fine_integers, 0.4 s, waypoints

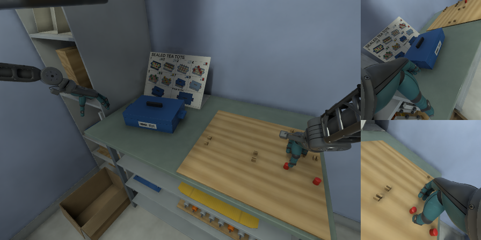R 231 -609 67, 0 1 -100, 97 -25 0, 51, tips 15 13 125, 24 80 126, 7 80 125, -10 41 66. L 303 246 114, 0 0 -100, -71 71 0, 96, tips 15 12 123, 21 -106 124, 4 -106 125, -13 -107 122. Base. Camera -242 -350 532, 77 23 -59, 26 -97 -5
23056,-60856,6680,-24770,-19215,-37,5144,1480,1344,12457,2393,8004,12559,657,7973,12544,-1008,4054,6573,30286,24637,11383,-12037,29006,45,9600,1505,1199,12309,2110,-10567,12423,397,-10620,12530,-1254,-10690,12154,0,0,0

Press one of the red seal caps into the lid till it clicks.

23065,-60855,5430,-24804,-19231,-7,5166,1489,1360,12458,2371,7973,12561,652,7925,12541,-1007,4020,6553,30313,24634,11367,-12038,29009,37,9600,1504,1197,12309,2111,-10565,12424,396,-10618,12530,-1255,-10691,12154,-3,3,3
